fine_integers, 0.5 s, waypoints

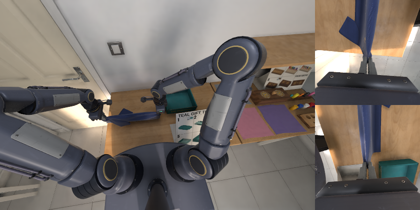R 371 -65 191, 0 0 -100, 100 0 0, 5. L 377 285 191, 0 0 -100, -100 0 0, 4. Base. Head -8 58. Camera 41 -9 808, 52 -7 -85, -14 -99 0
37124,-6521,19091,22172,22223,12,528,37721,28521,19148,22227,-22184,-21,369,0,0,0,-1380,10109

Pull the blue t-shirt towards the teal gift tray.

37132,-6526,19067,22247,22160,61,698,37680,28368,19206,22224,-22161,24,0,2,-10,-2,-1397,10111
